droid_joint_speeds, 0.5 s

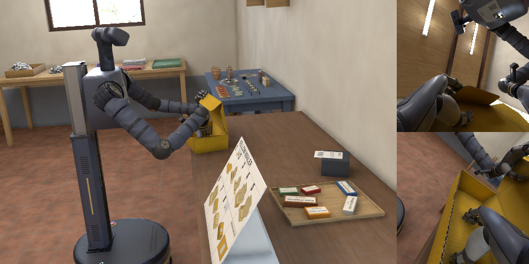R joints 42 21 -50 96 -113 76 145, 479 5 797, 1 2 -100, 5 100 2, 83, tips 14 -2 124, 21 96 125, 4 96 125, -13 97 121, -28 97 106. L joints 34 42 -40 73 0 82 34, 529 170 985, 38 -92 11, 55 13 -83, 44, tips 16 -19 124, 21 -78 126, 4 -80 125, -13 -79 122, -28 -78 109. Torso joints 630. Base. Camera 385 -2010 1517, 4 95 -31, 100 -6 -6

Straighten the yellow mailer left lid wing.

[0.00, 0.00, 0.00, 0.01, 0.00, 0.00, 0.00, 0.15, 0.002, -0.002, 0.001, 0.000, 0.000, 0.000, -0.001, -0.002, -0.002, 0.000, 0.000, 0.000, 0.000, 0.000, 0.000, -0.01, 0.00, 0.01, 0.01, 0.01, -0.01, -0.01, 0.71, -0.001, -0.001, 0.000, 0.001, 0.002, -0.001, 0.001, 0.008, 0.000, -0.001, 0.003, -0.001, 0.000, 0.000, 0.000, 0.000, 0.000, 0.000, 0.000]
